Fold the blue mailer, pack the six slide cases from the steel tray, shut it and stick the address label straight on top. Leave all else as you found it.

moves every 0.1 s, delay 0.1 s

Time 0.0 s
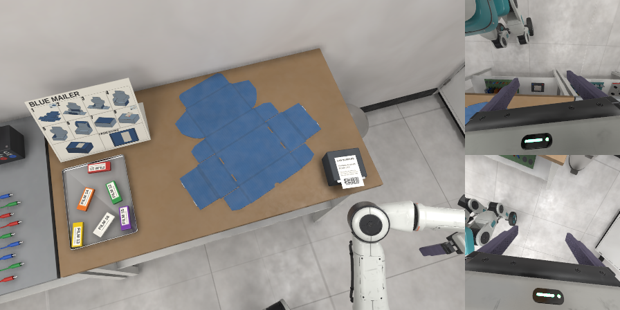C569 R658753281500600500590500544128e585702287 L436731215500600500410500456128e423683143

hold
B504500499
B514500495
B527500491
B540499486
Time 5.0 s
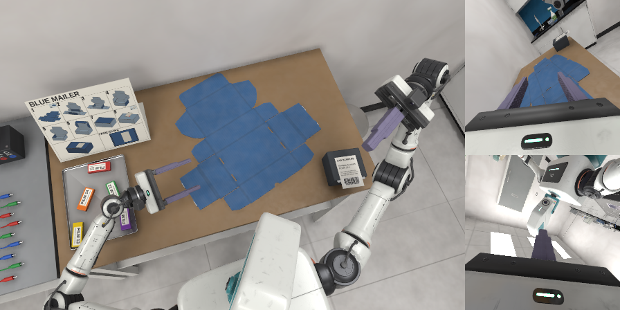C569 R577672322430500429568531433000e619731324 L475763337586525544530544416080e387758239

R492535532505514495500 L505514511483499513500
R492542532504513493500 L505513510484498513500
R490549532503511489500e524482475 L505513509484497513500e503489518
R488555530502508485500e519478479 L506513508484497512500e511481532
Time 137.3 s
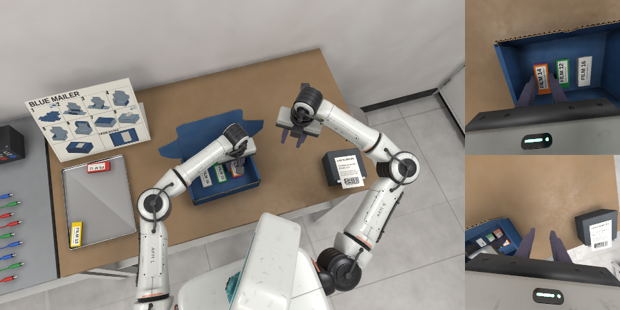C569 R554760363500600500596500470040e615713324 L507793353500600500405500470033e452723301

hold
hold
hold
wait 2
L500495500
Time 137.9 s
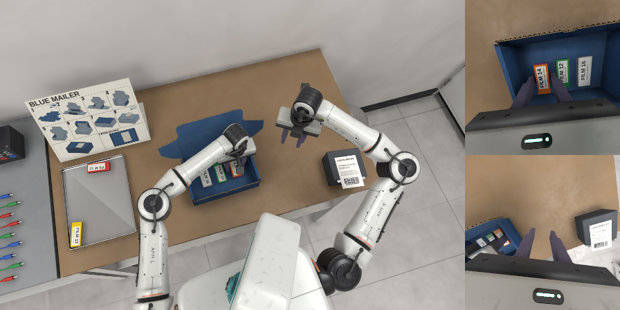C569 R554760363500600500596500470040e615713324 L507793353500600500405500470048e452723301

L500473500
L498451499500499500500e502471496
L490448495500495500500
L479458491500490500500
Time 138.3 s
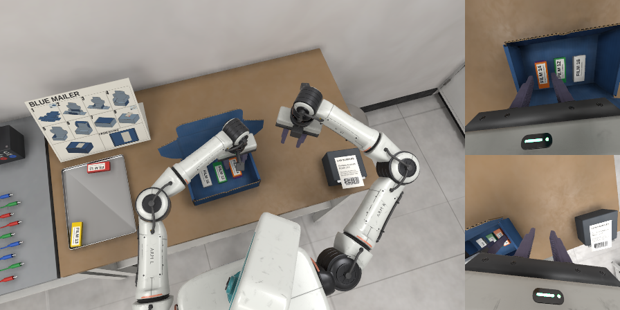C569 R554760363500600500596500470040e615713324 L507782353500600500405500469048e453717300

L463475484500483500500
L450489478499478500500
L444497475499475500500
L442499474499473500500
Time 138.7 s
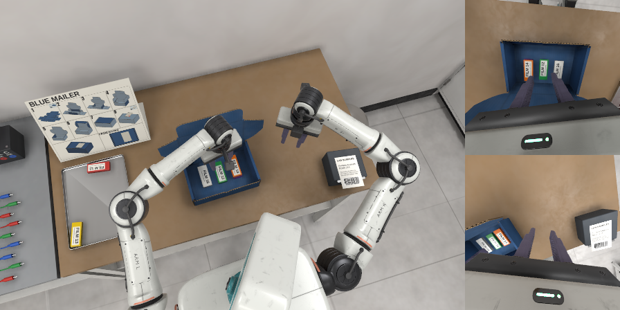C569 R554760363500600500596500470040e615713324 L492769346500600501415500448048e437709295

L441500473499473500500
L441500473499473500500
L442500474499472500500
L444500475499472500500e460499462
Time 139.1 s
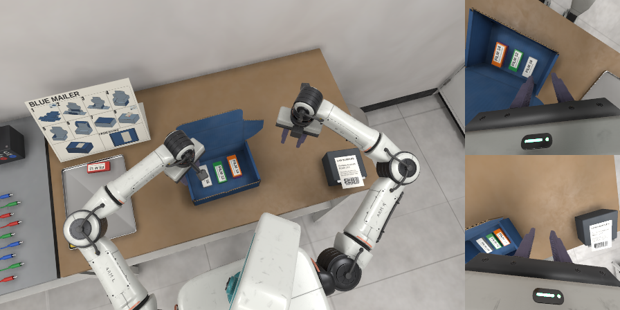C569 R554760363500600500596500470040e615713324 L467769335500600501442501419048e413709282

L446501475499471500500e465499461
L449500476499470500500
L451500478499469500500
L453501480499469500500
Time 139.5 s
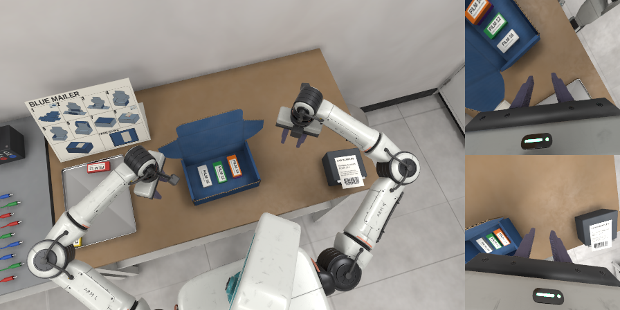C569 R554760363500600500596500470040e615713324 L443769324500600501482501402048e396709265

L456501480499468501500
L457500480499468501500
L458500481499468500500
L458501481499467500500e489505469
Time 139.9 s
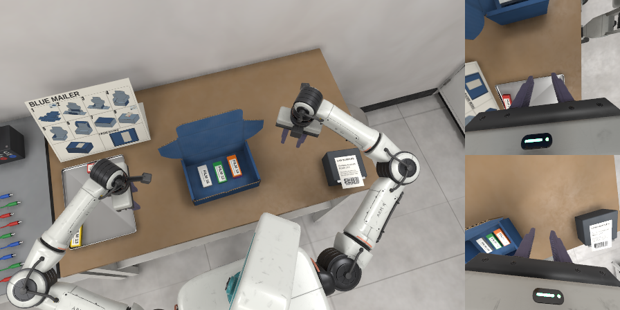C569 R554760363500600500596500470040e615713324 L424769315500600501530501405048e388712250

L458501482500467501500e491505470
L458500482500468501500e493505472
L458501481499468500500
L458501481499467500500
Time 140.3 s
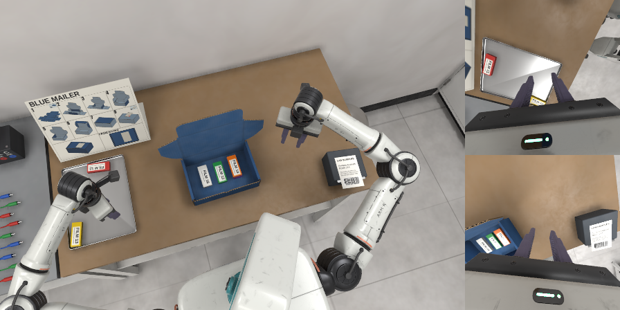C569 R554760363500600500596500470040e615713324 L405769307500600500572500430048e383715236

L458501481500467501500
L459501481500468501500
L460503482500469500500
L463506484500472500500
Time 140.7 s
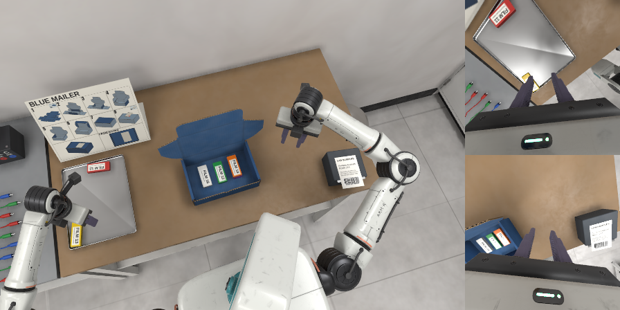C569 R554760363500600500596500470040e615713324 L387770299500600500596500473048e381719226

L471515487499478501500
L479524491499484501500
L489532495500491501500
L495534498
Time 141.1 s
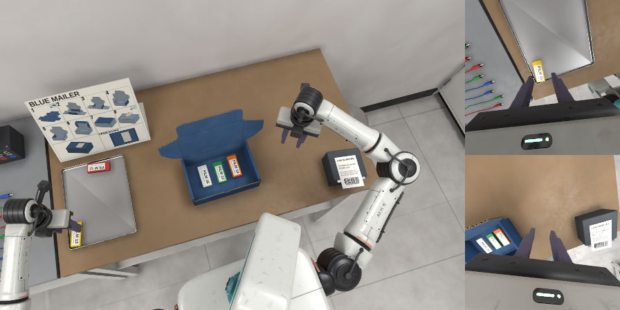C569 R554760363500600500596500470040e615713324 L374776293501600500600500508048e381723220

L499524500
L500510501500500500500
L501502500
hold
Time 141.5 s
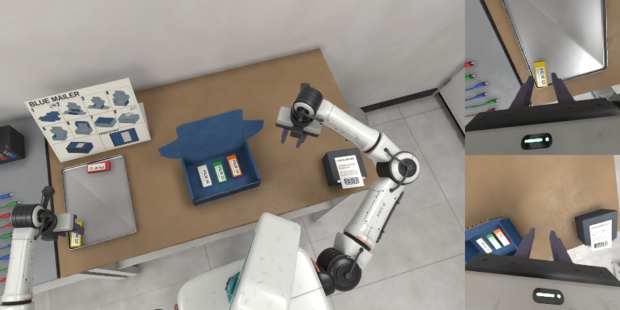C569 R554760363500600500596500470040e615713324 L373786293500600500599500511048e381725218

L500500500
hold
L499502500
L498511500
